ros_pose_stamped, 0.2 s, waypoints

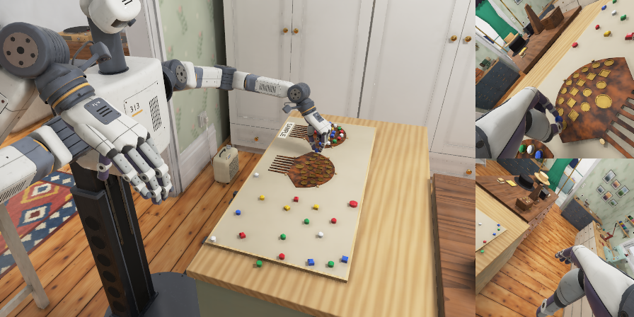R 400 -400 442, 0 0 -100, 100 0 0, 96, tips 15 -12 123, 21 106 124, 4 106 125, -13 107 122, -28 104 102. L 531 469 53, 0 0 -100, -94 35 0, 3, tips 15 -34 124, 16 -59 125, 7 -45 63, -10 -43 56, -22 -42 51. Base. Camera 738 -768 759, -34 78 -52, 92 38 -4
right_pose: {position: {x: 0.3995, y: -0.4000, z: 0.4422}, orientation: {x: -0.708, y: -0.707, z: -0.001, w: 0.000}}
right_gripper: {position: 0.0960}
right_thumb: {thumb_x: 0.0150, thumb_y: -0.0120, thumb_z: 0.1231}
right_index: {index_x: 0.0211, index_y: 0.1056, index_z: 0.1242}
right_middle: {middle_x: 0.0039, middle_y: 0.1063, middle_z: 0.1253}
right_ring: {ring_x: -0.0125, ring_y: 0.1067, ring_z: 0.1216}
right_little: {little_x: -0.0281, little_y: 0.1044, little_z: 0.1022}
left_pose: {position: {x: 0.5307, y: 0.4692, z: 0.0534}, orientation: {x: -0.571, y: 0.821, z: -0.002, w: 0.001}}
left_gripper: {position: 0.0033}
left_thumb: {thumb_x: 0.0148, thumb_y: -0.0336, thumb_z: 0.1240}
left_index: {index_x: 0.0157, index_y: -0.0587, index_z: 0.1251}
left_middle: {middle_x: 0.0066, middle_y: -0.0451, middle_z: 0.0630}
left_ring: {ring_x: -0.0102, ring_y: -0.0433, ring_z: 0.0555}
left_little: {little_x: -0.0220, little_y: -0.0422, little_z: 0.0509}
base: {forward: 0.0000, left: 0.0000, turn_left: 0.000}

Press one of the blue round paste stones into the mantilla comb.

right_pose: {position: {x: 0.3998, y: -0.4001, z: 0.4420}, orientation: {x: -0.708, y: -0.707, z: 0.000, w: 0.000}}
left_pose: {position: {x: 0.5279, y: 0.4767, z: 0.0424}, orientation: {x: -0.571, y: 0.821, z: -0.001, w: 0.000}}
left_gripper: {position: 0.0002}
left_thumb: {thumb_x: 0.0160, thumb_y: -0.0478, thumb_z: 0.1192}
left_index: {index_x: 0.0177, index_y: -0.0456, index_z: 0.1202}
left_ring: {ring_x: -0.0103, ring_y: -0.0436, ring_z: 0.0553}
left_little: {little_x: -0.0216, little_y: -0.0423, little_z: 0.0511}
base: {forward: 0.0000, left: -0.0001, turn_left: 0.000}
